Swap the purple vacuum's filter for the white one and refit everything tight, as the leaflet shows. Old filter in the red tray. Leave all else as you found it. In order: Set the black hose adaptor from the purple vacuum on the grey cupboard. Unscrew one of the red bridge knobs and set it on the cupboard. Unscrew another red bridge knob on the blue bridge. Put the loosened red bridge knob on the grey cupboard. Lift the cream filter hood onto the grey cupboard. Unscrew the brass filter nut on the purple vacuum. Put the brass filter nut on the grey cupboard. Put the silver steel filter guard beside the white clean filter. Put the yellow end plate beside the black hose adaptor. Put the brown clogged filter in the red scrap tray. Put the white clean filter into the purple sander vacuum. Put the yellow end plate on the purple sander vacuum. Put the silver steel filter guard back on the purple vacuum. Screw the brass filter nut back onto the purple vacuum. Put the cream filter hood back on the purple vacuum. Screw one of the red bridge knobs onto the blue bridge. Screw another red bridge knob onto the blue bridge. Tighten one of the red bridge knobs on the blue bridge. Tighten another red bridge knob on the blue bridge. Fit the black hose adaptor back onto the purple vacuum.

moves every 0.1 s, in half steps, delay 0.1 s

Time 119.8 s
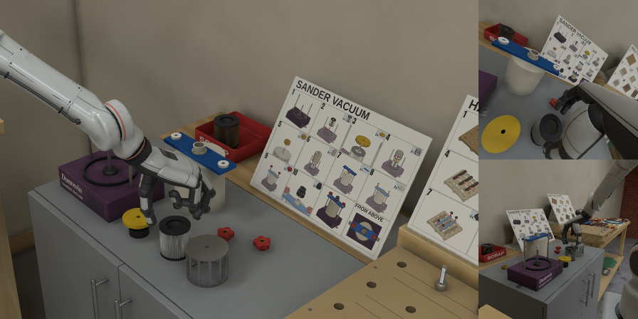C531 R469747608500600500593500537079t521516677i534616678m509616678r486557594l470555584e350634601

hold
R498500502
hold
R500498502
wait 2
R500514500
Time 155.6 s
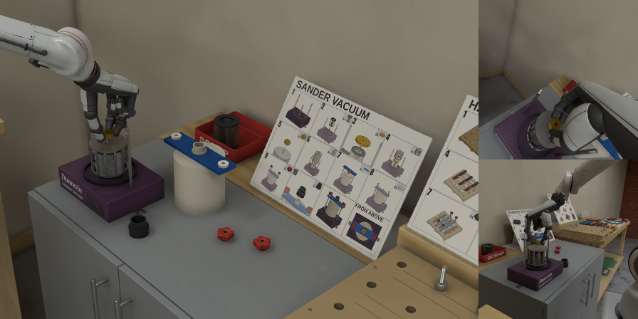C531 R425729669500600500551500586022t521543676i533588677m509585678r485561580l469559572e322631603

R497500496
hold
R499502496
R501502496
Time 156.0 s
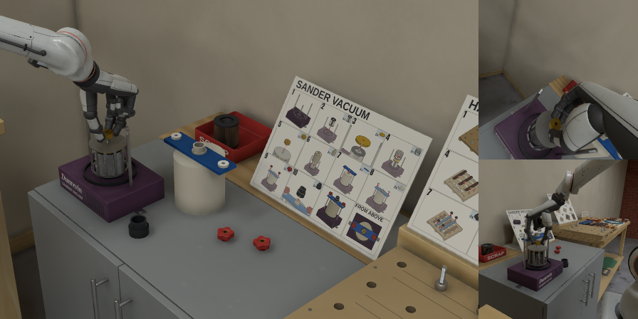C531 R425729668500600500551500586022t521544676i533588677m509586678r485561580l469559572e321631603

R501502496
R502502498
hold
R500502500
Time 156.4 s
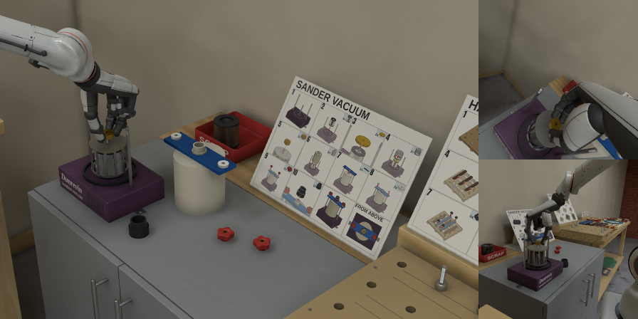C531 R425729668500600500551500586022t521544676i533588677m509586678r485561580l469559572e322631603

R498502502
R498502500
R498500498
hold
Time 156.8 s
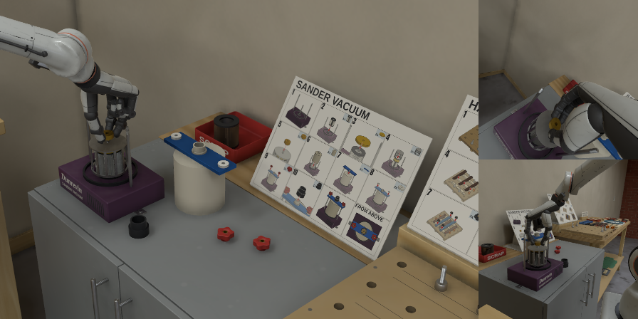C531 R425730668500600500551500586022t521544676i533588678m509586678r485561580l469559572e322631604

hold
R498500498
R498504498
hold
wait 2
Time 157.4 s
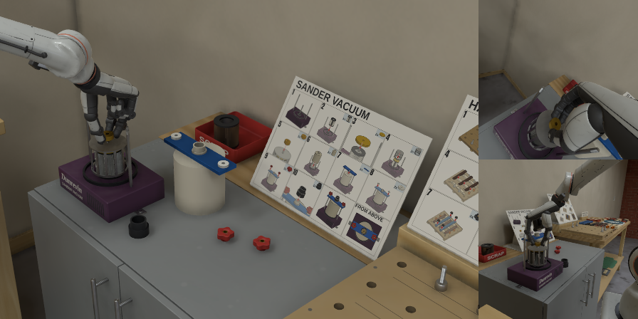C531 R425730668500600500551500586022t521544676i533588678m509586678r485561580l469559572e322631604

R498502500t500506499i500497500m500497499
R498504500t500499500i500499500m500499500
R500504502i500501500m500501500
R499502504t500498500i499501500m500501500
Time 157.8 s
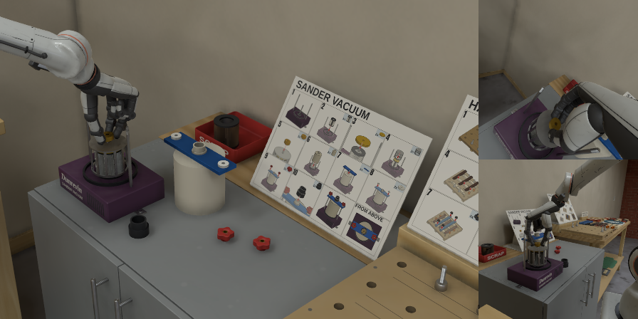C531 R425731668500600500551500586024t521543676i534588678m509587678r485561580l469559572e323631604

R501502508t500498500i500503500m500502500
R502502512t500498500i500503500m500503500
R497500526500498500500t501494500i500506500m500510500r500497504l501498504
R491500541500496500500t501496500i500506500r501496505l500498504
